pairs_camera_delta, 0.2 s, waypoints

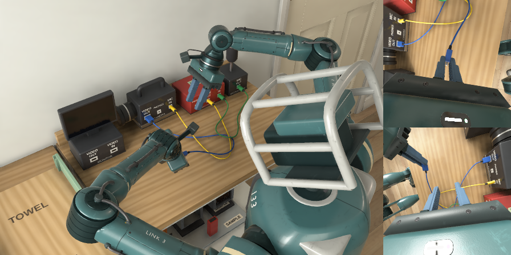R 9 -78 1285, -34 83 43, -55 -55 63, 37. L -39 84 1256, 15 21 97, 45 86 -25, 11. Base. Camera 988, -1 -75 -66

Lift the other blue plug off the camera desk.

R: position x=+0 y=+0 z=+0 | L: position x=-6 y=-6 z=-7 rotation rx=+7.5 ry=-4.7 rz=+1.7 grip=-11 | base forward=+0 left=+0 turn_left=+0.0
